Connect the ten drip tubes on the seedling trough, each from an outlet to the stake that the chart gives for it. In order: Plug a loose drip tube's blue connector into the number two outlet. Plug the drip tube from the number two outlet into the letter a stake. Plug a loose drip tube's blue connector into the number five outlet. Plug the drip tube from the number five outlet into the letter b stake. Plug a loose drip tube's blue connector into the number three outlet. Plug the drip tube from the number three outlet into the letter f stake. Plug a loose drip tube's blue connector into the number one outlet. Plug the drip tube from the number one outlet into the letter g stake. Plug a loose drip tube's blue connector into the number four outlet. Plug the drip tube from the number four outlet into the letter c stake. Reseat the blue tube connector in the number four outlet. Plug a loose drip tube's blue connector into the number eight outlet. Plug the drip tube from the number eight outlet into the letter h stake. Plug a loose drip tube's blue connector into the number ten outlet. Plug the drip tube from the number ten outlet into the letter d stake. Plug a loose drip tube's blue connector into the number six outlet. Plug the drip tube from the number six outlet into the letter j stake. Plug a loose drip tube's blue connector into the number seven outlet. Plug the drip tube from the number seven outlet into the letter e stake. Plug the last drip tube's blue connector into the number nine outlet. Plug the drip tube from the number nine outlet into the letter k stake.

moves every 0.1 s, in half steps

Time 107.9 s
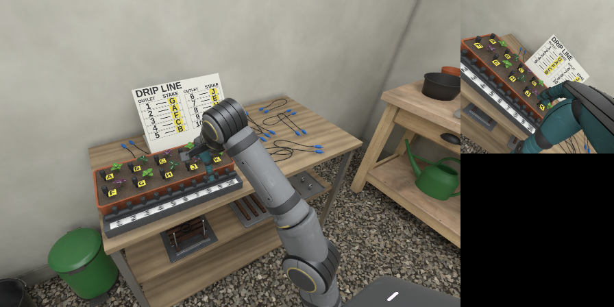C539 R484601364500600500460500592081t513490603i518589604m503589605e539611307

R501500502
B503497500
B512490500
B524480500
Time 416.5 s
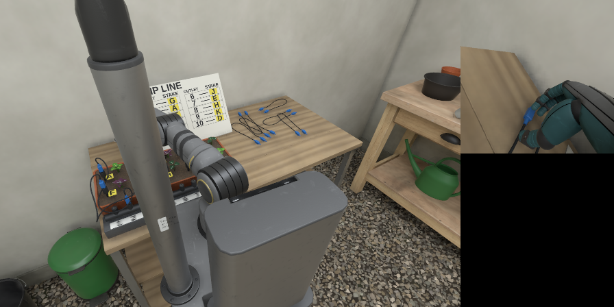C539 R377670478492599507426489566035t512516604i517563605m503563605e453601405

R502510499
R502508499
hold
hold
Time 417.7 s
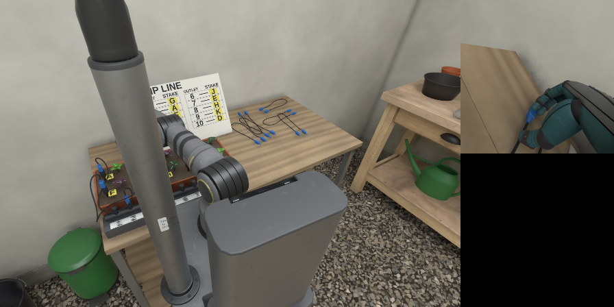C539 R377671478492599508426488567035t512516604i517563605m504564605e453601405

Ri501500500
hold
R502502499
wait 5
R502502499498500499500
R504502499
R505502496495500497500
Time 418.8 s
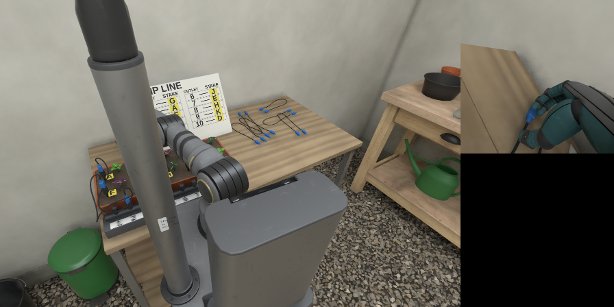C539 R377671478492599508426489567035t512516604i518563605m504563605e453601405

R507502496
R508502493
R510502493497500497500m499499500
R514502490497500497500
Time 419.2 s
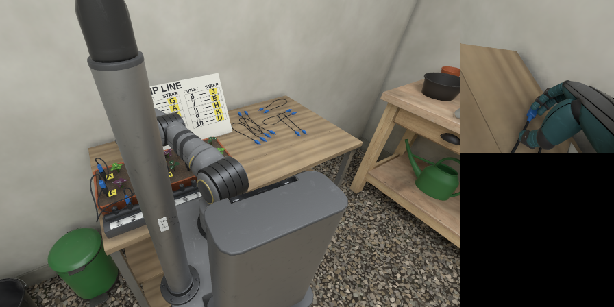C539 R378671477492600506426490567036t512516604i518563605m503565606e454600405

R514502490496500495500
R516502489m500498500
R516502489496500495500
R518502489494500495500m501497499
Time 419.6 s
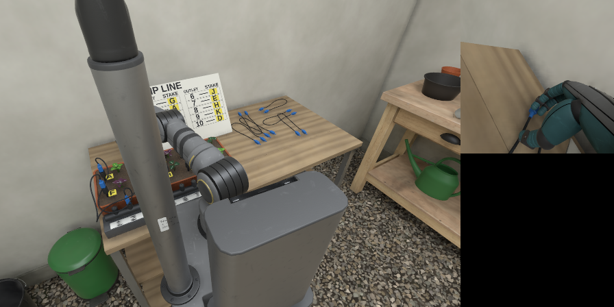C539 R380671475494600505426492567035t512516604i518563605m503564606e454597405

R518502489
R518498489495500497500i499500500m500499500
R517498487497500497500m500501500
R519500486496500495500
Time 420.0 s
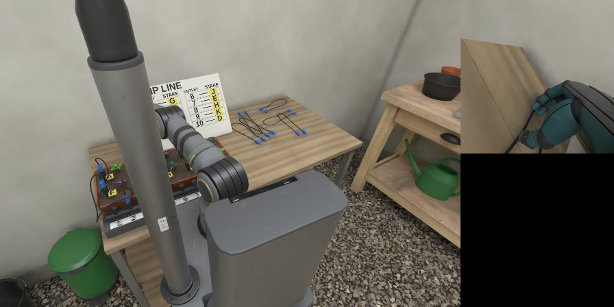C539 R382672473496600503426495567034t512516604i518563605m503562605e455593405

R519500486496500495500m500501500
R518502489
R510500493
R507500496498500499500
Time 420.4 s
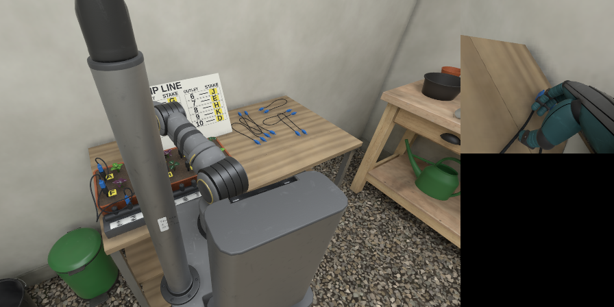C539 R385672472498600501426498567035t512516604i517563605m503563605e456590405

hold
hold
hold
hold
R498492501t500496500i500504500m500504500
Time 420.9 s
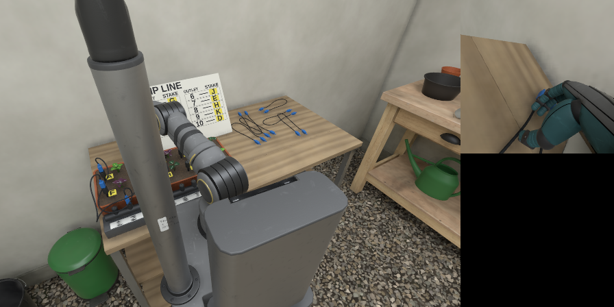C539 R385672471499600501426499567035t512516604i517563605m503563605e456590405

R497484503t500497500i500503500m500503500
R493476504t500492500i500508500m500508500
R493472504t500498500i500502500m500502500
R492472502499502498500t500493500i500506500m500506500
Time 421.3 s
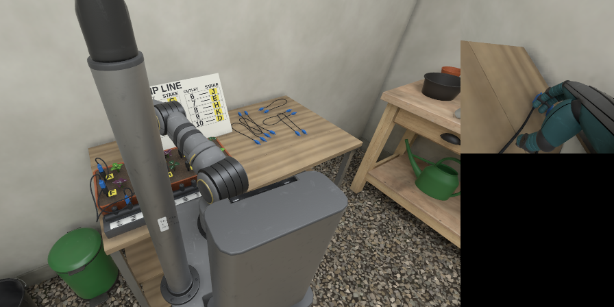C539 R384669472499600501426499567046t512510604i517569605m503569605e455590404

R494474502t500490500i500510500m500510500
R496480501t500488500i500512500m500511500
Rm500508500
hold
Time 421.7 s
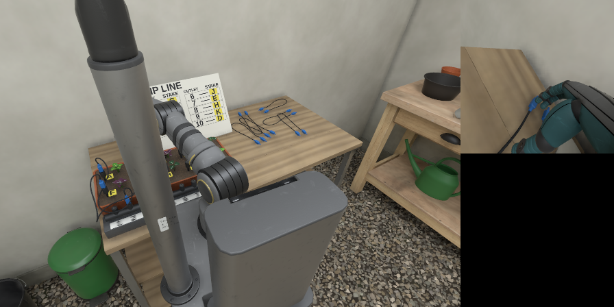C539 R383666472500600500426500568069t512499605i517581605m503580605e455589403

hold
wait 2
Rt501497500i500505499m500502500
Rt501487497i500515494m500510497
Rt500478491i500523489m500519493
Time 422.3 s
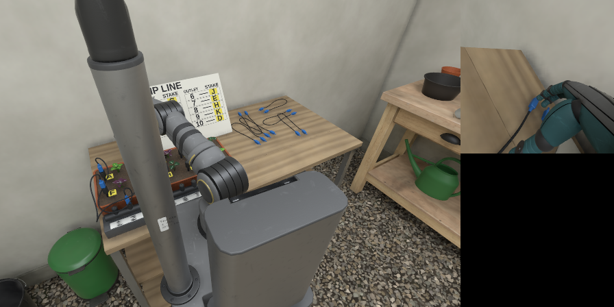C539 R383666472500600500426500568081t513490603i517590602m503586604e455589403

Rt499476486i500523486m500521490
Rt498483488i500516489m500520489
Rt500492493m500513492
Rt501497496
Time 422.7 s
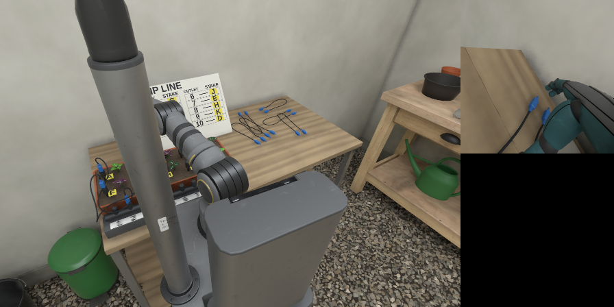C539 R383666472500600500426500568081t512470591i518610590m503609592e455589403

Rm500503498
hold
R501500502
R499504504
R496510507498500499500
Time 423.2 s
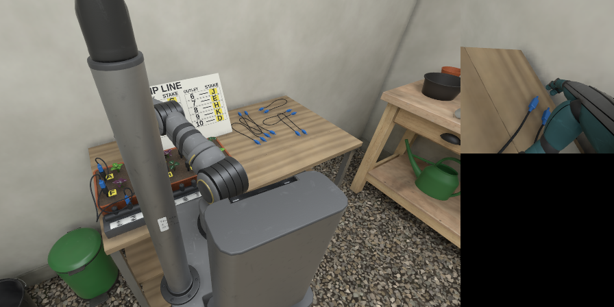C539 R383666472500600500426500568081t513469589i518610590m503611591e455590403

R494514508
R493518510497498497500
R493522510
R496524507
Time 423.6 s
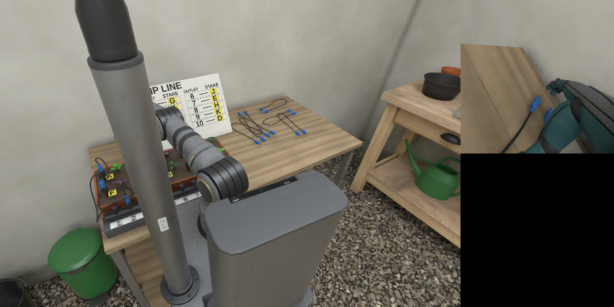C539 R382669473501600499426502567081t513469589i518610590m503611591e454595404

R497524505
R501520502
R501514502
R502510499
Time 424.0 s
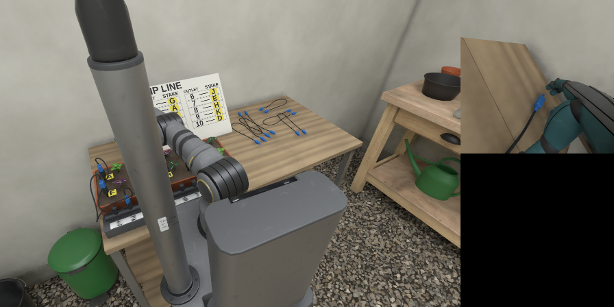C539 R381672474502600499426502567081t513469589i518610590m503611591e453600405

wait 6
R502498501
hold
hold
hold
R502502501
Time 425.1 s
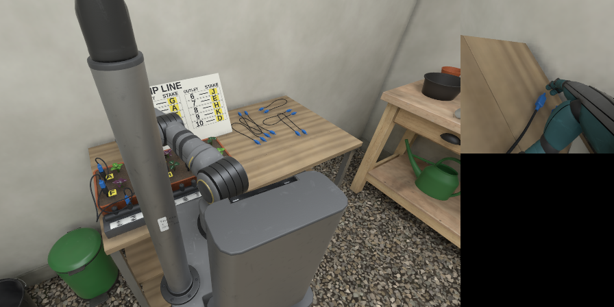C539 R382673474502600499426502567081t513469589i518610590m503611591e453600405

R502506501498500499500
R503508503
R501508502
R502508501500500500500
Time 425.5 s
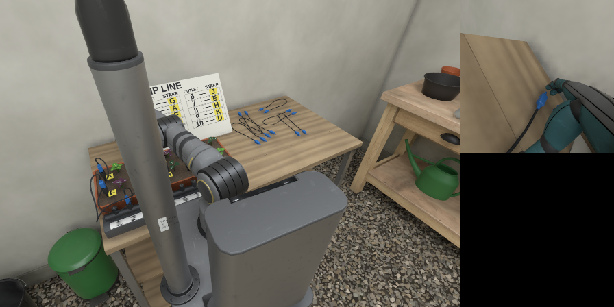C539 R382674474502600498426503567081t513469589i518610590m503611591e453602405

R502506501
R502506501
R502504501
R502504499
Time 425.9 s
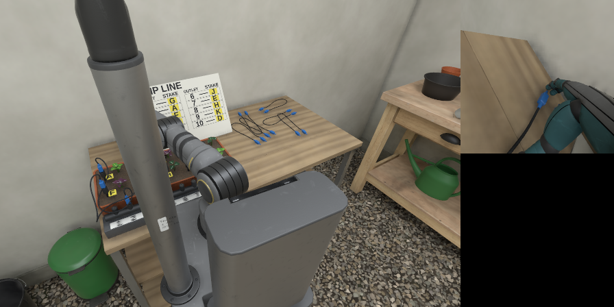C539 R382675474502600498426503567081t513469589i518610590m503611591e453603405

hold
R502502499
hold
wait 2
R503502497
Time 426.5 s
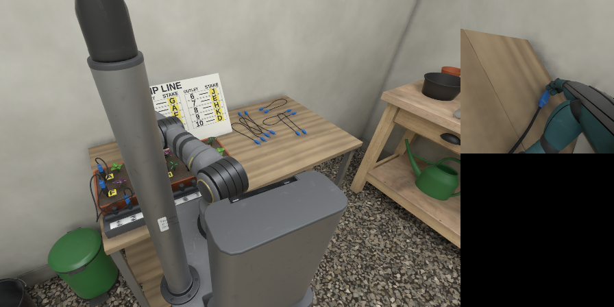C539 R382675474502600498426503567081t513469589i518610590m503611591e453603405

R503504497500502500500
R507504494
R507500494500500500500
R510500491
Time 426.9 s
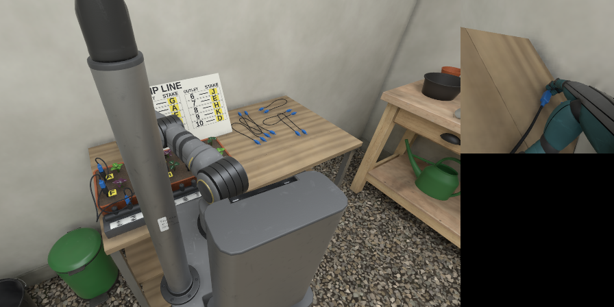C539 R382676473502600498426503567081t513469589i518610589m503611591e453601405

R512498490498498499500
R515498487497498497500
R515494487
R516494485497498497500
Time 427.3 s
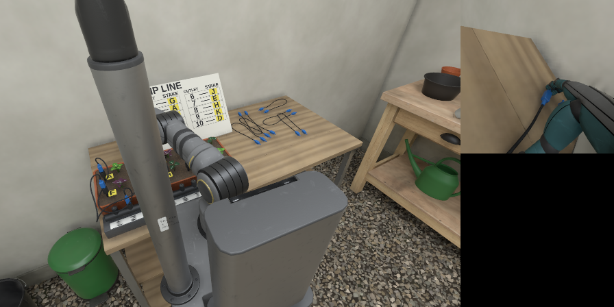C539 R384676472503600497426504567081t513469589i518610589m503611591e454598405

R516494485497498497500
R516496485496498495500
R516496485496498495500
R518496482496498495500
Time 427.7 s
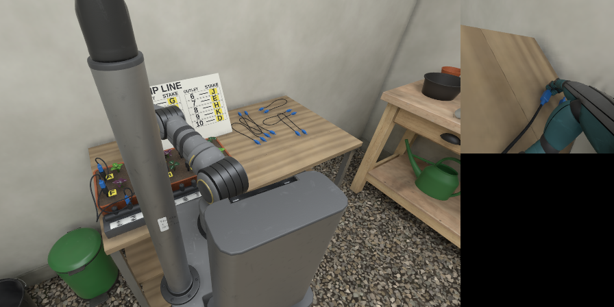C539 R386676469505600496425507566081t513469589i518610589m503611591e454594405

R517494480495498497500
R519496480495498497500
R522496481495498497500
R522496481496496495500
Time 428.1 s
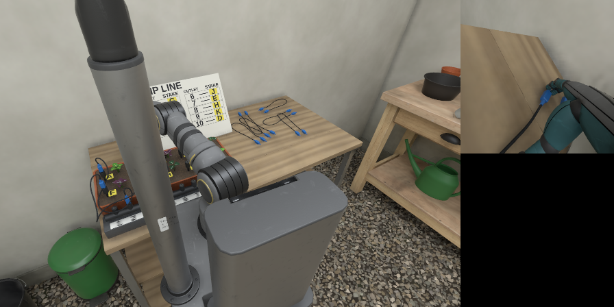C539 R389675466507600494425509565081t513469589i518610589m503611591e456589404

R522494481496496495500
R521494479496496495500
R519494480496498495500
R514496485
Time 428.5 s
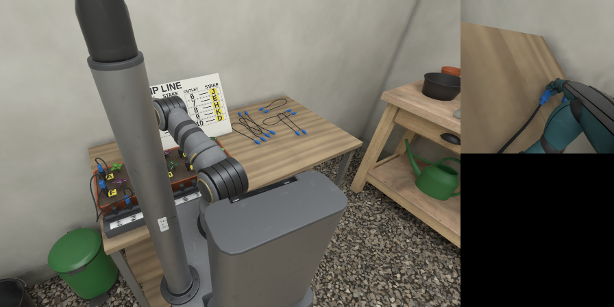C539 R392675464509599493424512563081t513469589i518611589m503611591e457585404

R510496491
hold
hold
hold
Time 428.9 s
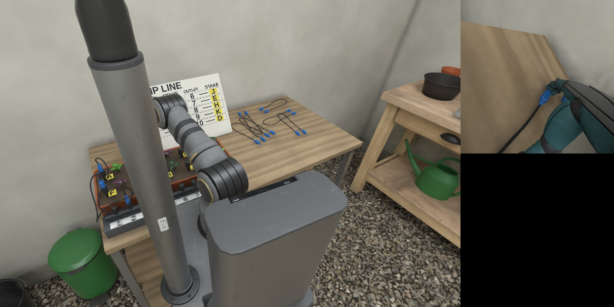C539 R393674462511599492424513563081t513469589i518611589m503611591e457584403

hold
R504500499498496501500
R508500498496494499500
R512500497496490499500
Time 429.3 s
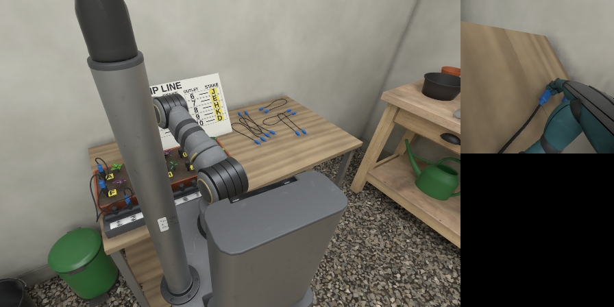C539 R393674462511599491423514562081t513469589i518611589m503611591e458584404

R513498496497490497500
R515498494497490497500
R514498492497490497500
R515498494497490497500i500499501
